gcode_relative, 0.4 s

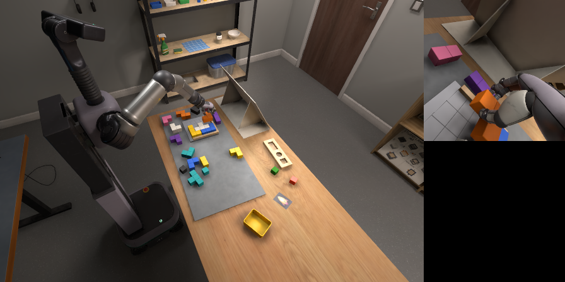R 587 11 910, 0 0 -100, 98 -19 0, 24, tips 13 22 105, 20 58 106, 5 58 105, -8 36 47. Base. Camera 84 -854 1820, 34 56 -76, 85 -53 -1

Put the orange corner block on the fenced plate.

G91 G1 X-1.5 Y-0.4 Z-5.2 A-0.6 B-0.2 C0.6 S8.7
